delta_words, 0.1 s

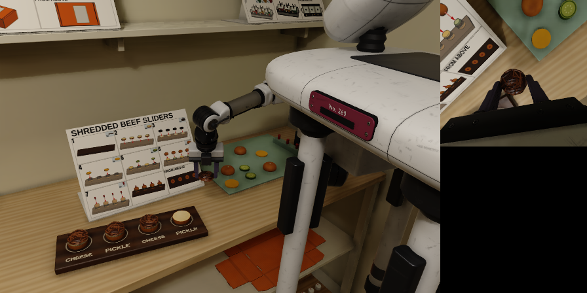R -37 565 955, -1 98 22, 100 0 4, 53. Base. Camera 673, 1 43 90, 100 -2 0

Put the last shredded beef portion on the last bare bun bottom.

R left 26 down 1 near 50 ccw 1 close 3
